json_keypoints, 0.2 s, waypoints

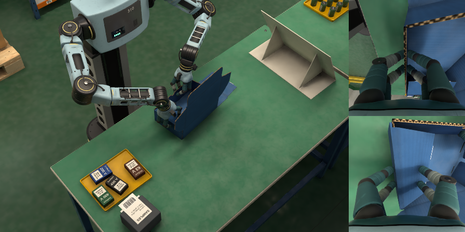R 471 -40 870, -3 29 -96, -12 95 29, 47, tips 19 -33 130, 19 31 130, -19 31 130, -19 -32 131. L 367 101 853, 4 -31 -95, 99 13 0, 0, tips 19 6 130, 19 -7 130, -19 -7 131, -19 5 131. Base. Camera 1423 -817 2500, -46 39 -80, 65 76 -1
{"right": {"points": [474.7, -74.4, 984.9, 475.1, -71.9, 860.3, 467.2, -8.0, 879.6], "thumb": [18.5, -32.6, 130.4], "index": [18.6, 30.9, 130.5], "middle": [-18.6, 30.6, 130.3], "ring": [-18.6, -32.2, 130.8]}, "left": {"points": [362.2, 138.9, 966.9, 376.9, 102.7, 853.0, 357.1, 100.2, 853.0], "thumb": [18.6, 5.8, 129.9], "index": [18.6, -6.6, 130.2], "middle": [-18.6, -7.3, 130.5], "ring": [-18.6, 4.7, 130.5]}, "base": [0.0, 0.0, 0.000]}

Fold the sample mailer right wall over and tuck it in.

{"right": {"points": [475.4, -74.1, 984.5, 474.3, -62.7, 862.6, 468.6, -16.5, 876.7], "thumb": [18.5, -25.5, 130.4], "index": [18.6, 24.7, 130.4], "middle": [-18.6, 24.6, 130.3], "ring": [-18.6, -23.2, 129.7]}, "left": {"points": [362.4, 138.9, 962.4, 376.9, 102.6, 848.5, 357.0, 100.1, 848.5], "thumb": [18.6, -13.1, 119.2], "index": [17.6, 27.5, 105.2], "middle": [-18.6, 28.6, 103.0], "ring": [-18.6, -33.3, 97.5]}}
